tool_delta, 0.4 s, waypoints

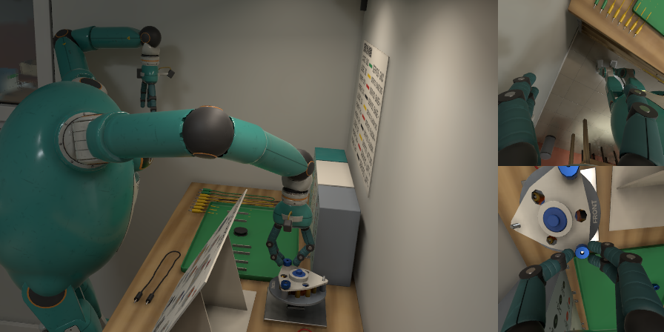R 133 591 1120, 0 100 0, -98 0 19, 20, tips 0 -19 146, 12 18 147, -12 18 146. L -311 393 1760, 0 100 0, 34 0 -94, 126, tips 0 75 145, 12 -74 147, -12 -74 147. Base. Camera 691, 2 31 95, 100 -7 0

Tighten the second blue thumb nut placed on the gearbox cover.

R499502500500500391502t500500500i500501500m500501500 L500500500 B500500500
